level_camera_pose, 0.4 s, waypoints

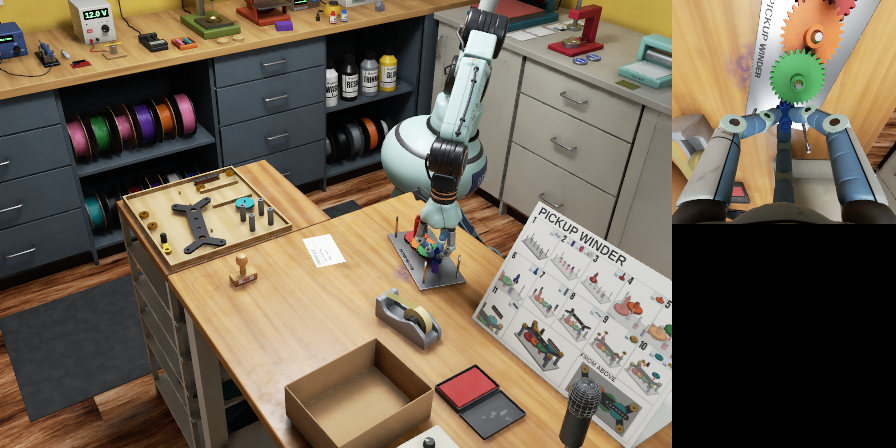R 248 952 1288, -1 100 -2, 100 1 5, 9, tips 0 -11 146, 12 7 146, -10 6 146. Base. Camera 1824, 0 56 83, 100 -1 0
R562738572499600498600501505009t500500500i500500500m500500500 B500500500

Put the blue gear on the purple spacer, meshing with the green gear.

R562738572499600498600501505014t500497500i503501500m497502500
